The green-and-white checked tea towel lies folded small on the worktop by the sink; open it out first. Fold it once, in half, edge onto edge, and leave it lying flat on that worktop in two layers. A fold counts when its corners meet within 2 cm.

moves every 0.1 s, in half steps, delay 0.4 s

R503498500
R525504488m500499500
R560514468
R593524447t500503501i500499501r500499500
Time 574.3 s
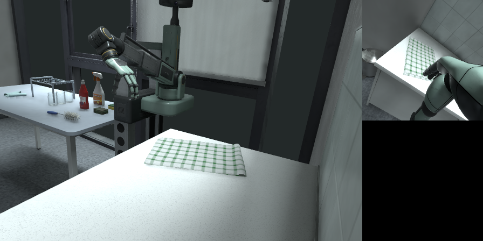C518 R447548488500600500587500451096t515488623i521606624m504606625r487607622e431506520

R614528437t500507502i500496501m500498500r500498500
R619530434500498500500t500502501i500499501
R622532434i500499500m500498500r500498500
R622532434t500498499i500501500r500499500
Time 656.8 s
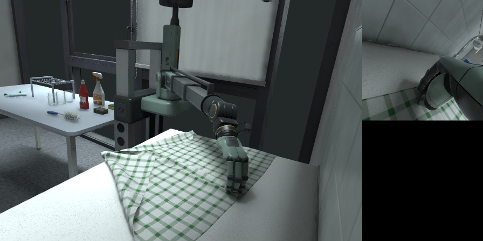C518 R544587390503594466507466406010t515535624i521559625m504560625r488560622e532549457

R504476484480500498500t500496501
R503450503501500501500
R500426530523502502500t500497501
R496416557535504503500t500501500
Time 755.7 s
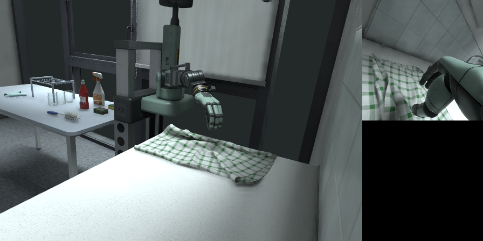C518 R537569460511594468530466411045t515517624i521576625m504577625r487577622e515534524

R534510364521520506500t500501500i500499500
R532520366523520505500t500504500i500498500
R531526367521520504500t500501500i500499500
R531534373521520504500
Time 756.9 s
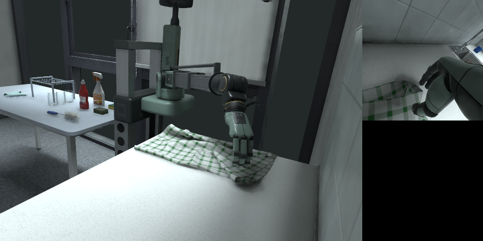C518 R549575410500600496507496400042t515518624i521575625m504576625r487576622e537529463

R480528465492532500500t500498500
R480540465490532502500
R485546475493524502500
R492550485
R497546494
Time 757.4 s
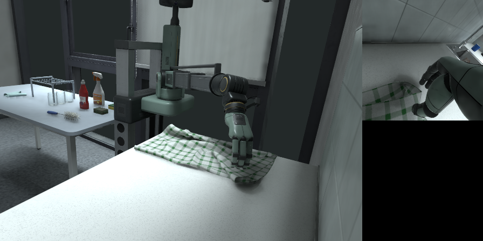C518 R548577408500600495499495400045t515517624i521577625m504577625r487577622e538531461

R500538500
R499524504503500500500
R499516507507500498500i500499500
R498510511513500498500
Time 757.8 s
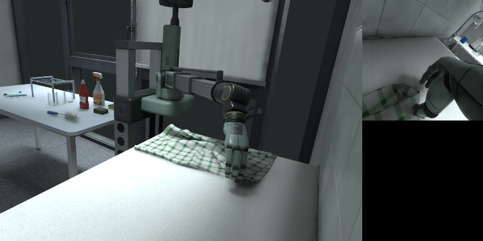C518 R546584404499600492487492401046t515516624i521578625m504578625r487578622e540539460

R499512513513500498500t499501500m500498500r500498500
R499510513511500500500m500499500r500496500
R500508511t499504500i500496500m500498500r500494500
R502508510t499498501i500497500m500498500r500497500
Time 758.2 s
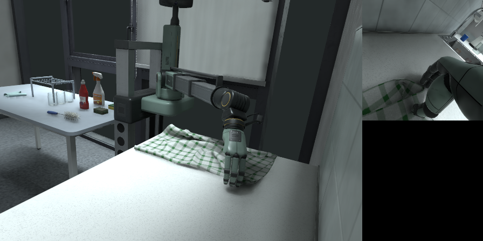C518 R545587404499600493487493401044t516518624i521577625m504578625r487578622e539540459

R502506510t499500501i500495500m500495500r500496500
R502506510t499499501i500495500m500495500r500496500
R502506510t499500501i500495500m500495500r500495500
R502506510i500495500m500495500r500496500
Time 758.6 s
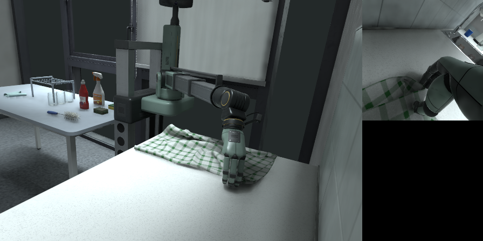C518 R545588406500600499487499401036t516524623i521575625m504576625r487573622e539539458

R502506510t498499501i500495500m500495500r500496500
R502506510t498499501i500495500m500495500r500496500
R503506508t499499501i500495500m500495500r500495500
R503506508t499499501i500495500m500495500r500496500
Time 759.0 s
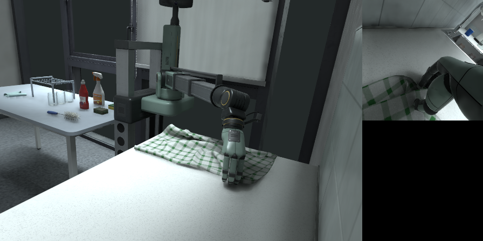C518 R545588407500600499487499401026t517529623i521569625m504570625r487568622e539539460

R502506510t499501501i500495500m500495500r500495500
R502506510t499500501i500495500m500495500r500496500
R502506510t499499501i500494500m500495500r500495500
R502506510t499499502i500494500m500495500r500494499
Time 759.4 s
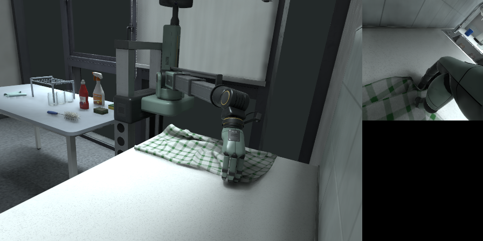C518 R546588408500600499487499401016t516532623i521563626m504563625r487563622e539539461

R502506510t499499502i500493500m500494500r500494499
Rt499501501i500492499m500494499r500494500
Rt499503500i500491498m500493499r500495500
R503502503t499505500i499495498m500493499r500495500
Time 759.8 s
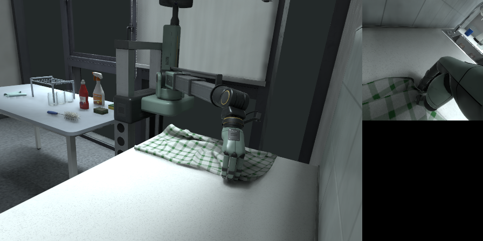C518 R546588410500600499487499401007t516536623i521558626m504558626r487557622e539539462

R501492501t499500500m501493499
R501480501t500509497i499490497m501496498
R501466501t502519494i499487495m501494497
R501446501t503525491i499486494m501494496
